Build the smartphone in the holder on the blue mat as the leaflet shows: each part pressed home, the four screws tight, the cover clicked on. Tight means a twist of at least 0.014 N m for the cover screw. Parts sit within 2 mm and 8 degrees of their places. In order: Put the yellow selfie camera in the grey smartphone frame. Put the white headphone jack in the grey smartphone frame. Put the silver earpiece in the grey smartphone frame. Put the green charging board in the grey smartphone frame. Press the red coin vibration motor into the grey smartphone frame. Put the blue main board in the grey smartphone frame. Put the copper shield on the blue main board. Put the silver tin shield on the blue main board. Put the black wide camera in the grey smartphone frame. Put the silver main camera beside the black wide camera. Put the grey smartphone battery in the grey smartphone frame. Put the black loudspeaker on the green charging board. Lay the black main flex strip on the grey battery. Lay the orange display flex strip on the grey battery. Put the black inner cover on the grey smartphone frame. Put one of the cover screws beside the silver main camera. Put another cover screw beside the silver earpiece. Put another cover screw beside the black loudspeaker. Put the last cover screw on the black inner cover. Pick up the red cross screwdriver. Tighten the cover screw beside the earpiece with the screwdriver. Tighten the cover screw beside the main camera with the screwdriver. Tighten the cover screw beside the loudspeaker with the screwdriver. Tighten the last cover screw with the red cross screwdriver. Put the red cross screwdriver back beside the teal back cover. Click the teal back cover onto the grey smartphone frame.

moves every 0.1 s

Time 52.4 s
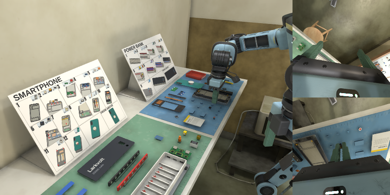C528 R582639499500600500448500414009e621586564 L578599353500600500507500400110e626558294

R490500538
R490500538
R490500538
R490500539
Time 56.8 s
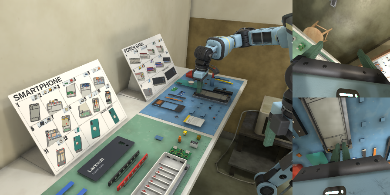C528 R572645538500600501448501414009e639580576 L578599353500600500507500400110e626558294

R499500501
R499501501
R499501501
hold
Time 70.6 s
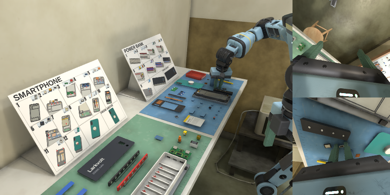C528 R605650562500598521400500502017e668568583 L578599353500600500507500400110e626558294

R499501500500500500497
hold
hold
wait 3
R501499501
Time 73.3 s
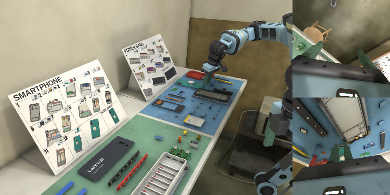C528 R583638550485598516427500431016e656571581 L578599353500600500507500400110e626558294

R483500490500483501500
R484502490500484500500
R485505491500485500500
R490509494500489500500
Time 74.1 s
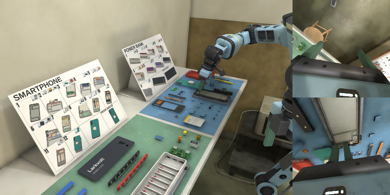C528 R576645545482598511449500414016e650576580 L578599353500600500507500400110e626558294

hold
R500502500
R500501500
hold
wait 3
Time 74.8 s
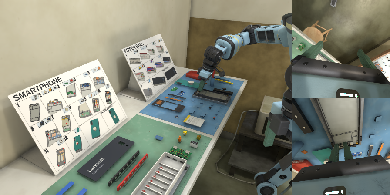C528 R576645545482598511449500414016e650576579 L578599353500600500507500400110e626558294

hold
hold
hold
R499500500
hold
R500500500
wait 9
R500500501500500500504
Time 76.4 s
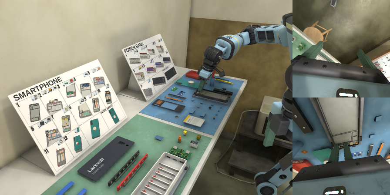C528 R576645545482598511449500414016e650576579 L578599353500600500507500400110e626558294

hold
hold
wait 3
R500500500500500499500
R500500500499500499497
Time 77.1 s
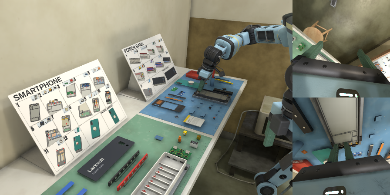C528 R575645545482598511449500414020e649576579 L578599353500600500507500400110e626558294

R500500501498500498500
R501500501498500496500
R500500500498500494497
R500499499497500494500
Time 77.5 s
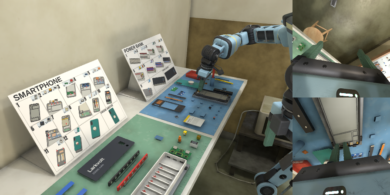C528 R576645545489599507449500414013e648576579 L578599353500600500507500400110e626558294

R500499499496500494497
R500499499496500494500
R501500500497501494497
R501501499497500495500
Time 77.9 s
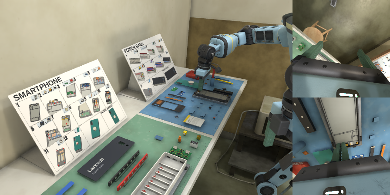C528 R576645545498600502448500415004e646577578 L578599353500600500507500400110e626558294

R501501499498500497497
R501500500499500498500
R500500500
hold
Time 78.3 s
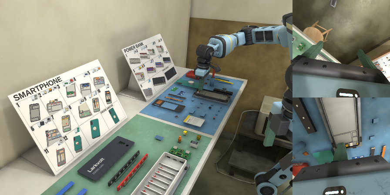C528 R576645545500600500448500414000e645577578 L578599353500600500507500400110e626558294

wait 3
R500501500
R500503500
R500504500
R501504500
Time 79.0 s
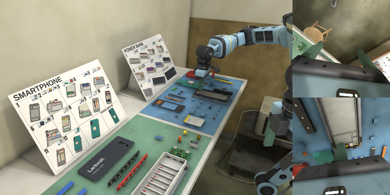C528 R576646545500600500448500414000e644578578 L578599353500600500507500400110e626558294

R501505501
hold
R501506500
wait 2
R501504500
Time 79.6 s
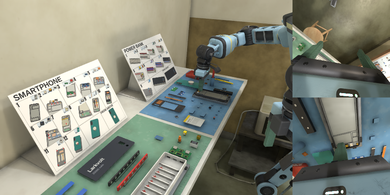C528 R576646545499600500448500414000e645578578 L578599353500600500507500400110e626558294

R501500500
R501494500
R499487501500500500517
R492484503
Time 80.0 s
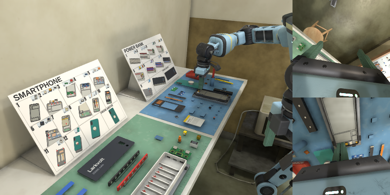C528 R576642545500600500448500414009e645577578 L578599353500600500507500400110e626558294

R484486506e489494498
R476492509500501500500
R470497513
R469501514
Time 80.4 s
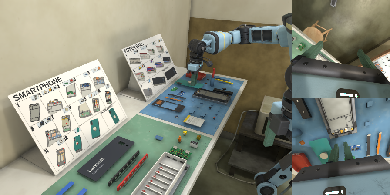C528 R565639550500600500448500415017e638576576 L578599353500600500507500400110e626558294

R467500514
R468500514
R467500515500501501500
R468501514
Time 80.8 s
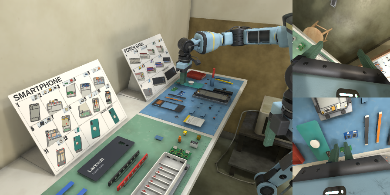C528 R550639556500600500447500415017e628577571 L578599353500600500507500400110e626558294

R469504513
R478513509
R488520505
R496522502
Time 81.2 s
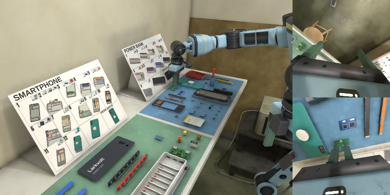C528 R542645560500600500447500415017e619580565 L578599353500600500507500400110e626558294

R499518501
R500513500
R500508500
hold
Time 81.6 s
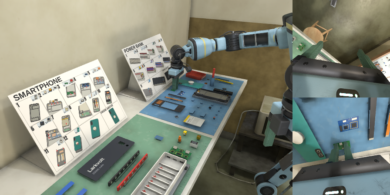C528 R542650560499600500447500415017e619582564 L578599353500600500507500400110e626558294

hold
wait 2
R500501500
hold
hold
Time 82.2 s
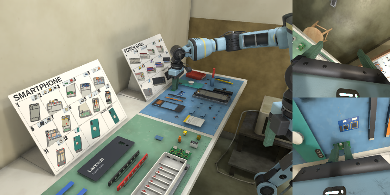C528 R542651560499600500447500415017e619582564 L578599353500600500507500400110e626558294

hold
R500500499500501500497
hold
R500500500
R500500500500499500497
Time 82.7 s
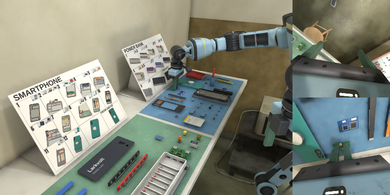C528 R542651559499600500446500416014e619582564 L578599353500600500507500400110e626558294

hold
R500500500500500500497
hold
hold
hold
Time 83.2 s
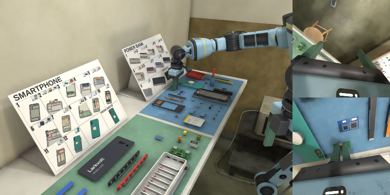C528 R542651559499600500446500416009e619582564 L578599353500600500507500400110e626558294

hold
R500498500
R500494500
R500488501
R501483500
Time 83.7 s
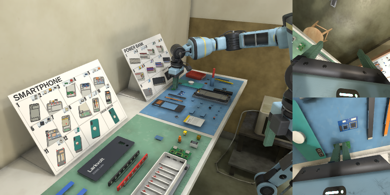C528 R542648560499600500446500416009e619581564 L578599353500600500507500400110e626558294

R505479497
R512479493
R522486488
R530495483
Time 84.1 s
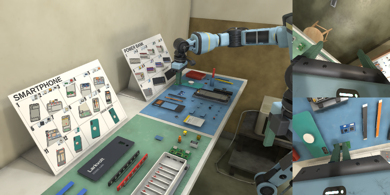C528 R548640556499600500446500416009e624578569 L578599353500600500507500400110e626558294

R533500480500499499500
R532501479
R532501479
R533501480
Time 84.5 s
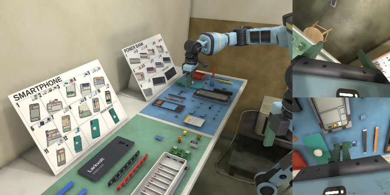C528 R562640547499600501447500415009e634578574 L578599353500600500507500400110e626558294

R534500480
R535500479
R534500480
R534500481
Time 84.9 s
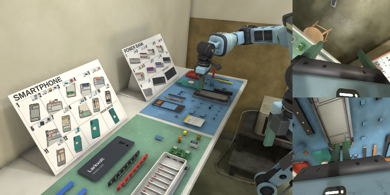C528 R577640539499600501447500415009e643577578 L578599353500600500507500400110e626558294

R534499482
R535499482500499499500e515493506
R534500481
R532500481
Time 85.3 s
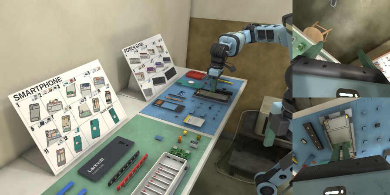C528 R592640530500600501448501415009e650574580 L578599353500600500507500400110e626558294

R530500483
R526502485
R518507489
R511511493
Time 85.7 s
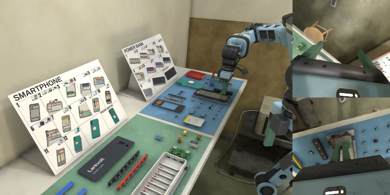C528 R603641524500600501448501415009e653575581 L578599353500600500507500400110e626558294

R505510496
R502507498
R500504500
hold
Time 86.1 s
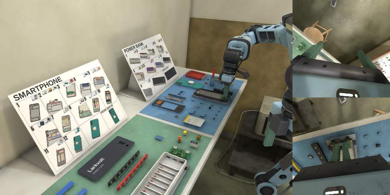C528 R604644523500600501448501415009e654576580 L578599353500600500507500400110e626558294

hold
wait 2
R500501500
R499503500499499500500
R499504499
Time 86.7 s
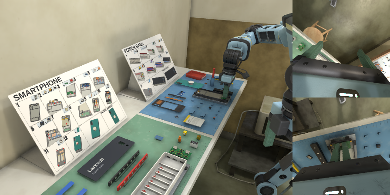C528 R604645523500600500449500414009e654576580 L578599353500600500507500400110e626558294

R500504500
R500503500
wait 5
R500500501
hold
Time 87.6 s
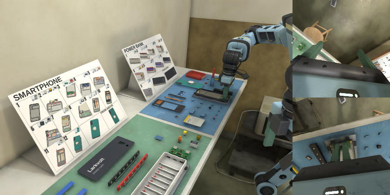C528 R604646523500600500449500414009e654577580 L578599353500600500507500400110e626558294

R501500500500501500500
hold
R500500500
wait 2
R499501500
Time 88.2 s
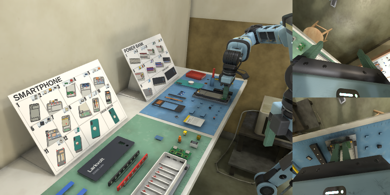C528 R604646523500600500448500415009e654577580 L578599353500600500507500400110e626558294

hold
R500501500
R501501500
hold
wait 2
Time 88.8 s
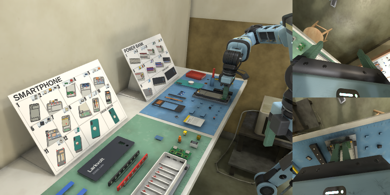C528 R604646523500600500448500415009e654577580 L578599353500600500507500400110e626558294

hold
hold
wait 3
R500500499500500500497
R500501499
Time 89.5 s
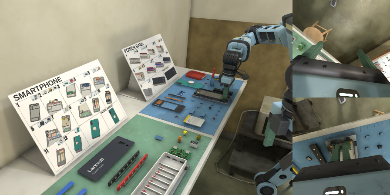C528 R604646523500600500448500415009e654577580 L578599353500600500507500400110e626558294

R500502500
R500503500
R500504500
R500505500
hold
R500506500
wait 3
R500505500
hold
R500503500
R500502500
R500501500
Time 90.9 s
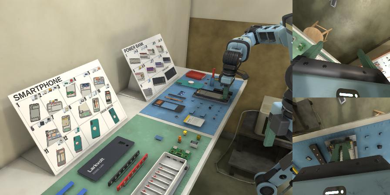C528 R604646523500600500448500415008e653577580 L578599353500600500507500400110e626558294

R500500500
R500499500
hold
R500499500
hold
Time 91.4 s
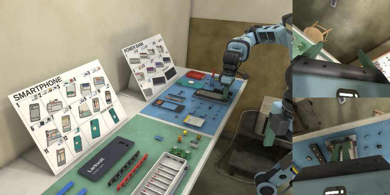C528 R604646523500600500448500415008e654577580 L578599353500600500507500400110e626558294

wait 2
R500499500
R500498500
R500496500
R500495500
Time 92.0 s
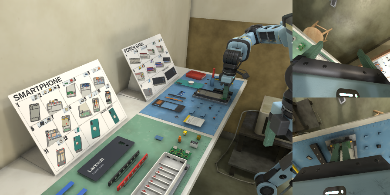C528 R604645523500600500448500415008e654576580 L578599353500600500507500400110e626558294

R501496500
R501498500
hold
R500501500
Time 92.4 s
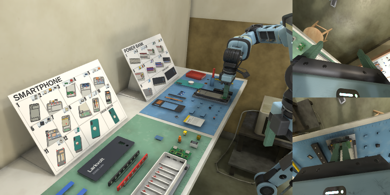C528 R604644523500600500448500415008e654576580 L578599353500600500507500400110e626558294

R500502500
R500503500
R500503500
R500503500
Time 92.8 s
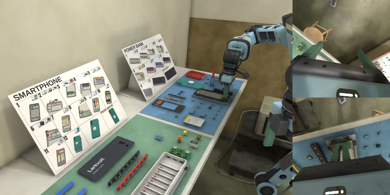C528 R604645523500600500448500415008e654576580 L578599353500600500507500400110e626558294

R500503500
hold
hold
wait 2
R500501500
